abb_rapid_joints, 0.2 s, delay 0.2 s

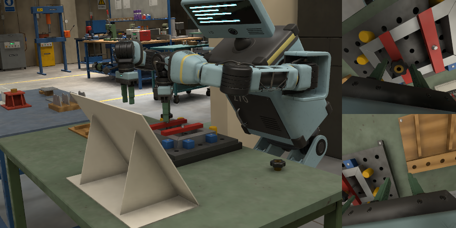R joints 132 48 -83 96 98 -103 49, 538 -270 146, 0 0 -100, 1 -100 0, 46. L joints 127 4 -82 84 93 -99 -139, 497 -46 108, 0 0 -100, 63 78 0, 60. Torso joints 306. Base. Camera 1335 1242 465, -54 -81 -22, -83 56 -5
T_ROB_R: MoveAbsJ [132.3,47.8,-82.7,96.4,97.5,-102.9,49.3], vmax, fine, tool0;
T_ROB_R: g_MoveTo 45.9;
T_ROB_L: MoveAbsJ [127.3,4.2,-81.6,83.5,92.6,-99.2,-138.9], vmax, fine, tool0;
T_ROB_L: g_MoveTo 60.4;
Set_torso [306.2];
Set_base [0.0,0.0,0.0];

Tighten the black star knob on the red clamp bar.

T_ROB_L: MoveAbsJ [127.4,4.7,-82.1,84.1,93.1,-98.3,-103.1], vmax, fine, tool0;
Set_base [0.1,0.0,0.0];
